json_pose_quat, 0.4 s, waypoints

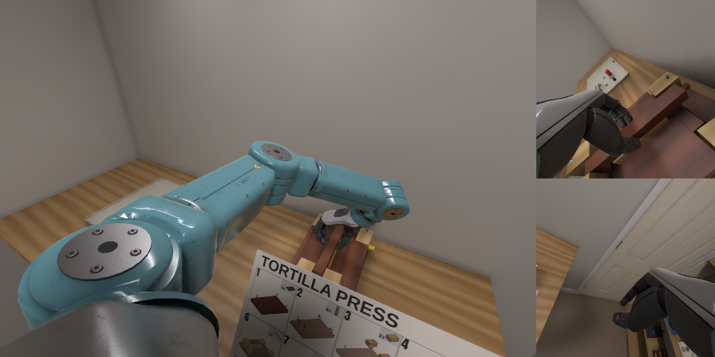R 419 -201 404, 0 0 -100, 100 0 0, 7, tips 15 31 124, 15 63 125, 7 44 74. L 497 431 100, 2 1 -100, 49 -87 0, 29, tips 15 -24 125, 23 -69 126, 6 -69 125. Base. Head 60 31. Camera 86 78 615, 43 74 -52, 87 -50 0
{"right": {"position": [0.419, -0.201, 0.404], "rotation": [0.000, -0.707, -0.708, 0.000], "gripper": 0.007, "thumb": [0.015, 0.031, 0.124], "index": [0.015, 0.063, 0.125], "middle": [0.007, 0.044, 0.074]}, "left": {"position": [0.497, 0.431, 0.100], "rotation": [0.005, -0.967, -0.253, -0.011], "gripper": 0.029, "thumb": [0.015, -0.024, 0.125], "index": [0.023, -0.069, 0.126], "middle": [0.006, -0.069, 0.125]}, "base": [0.000, 0.000, 0.000], "head": [1.048, 0.545]}

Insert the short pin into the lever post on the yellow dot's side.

{"left": {"position": [0.497, 0.431, 0.113], "gripper": 0.032, "index": [0.023, -0.070, 0.126], "middle": [0.006, -0.070, 0.125]}}
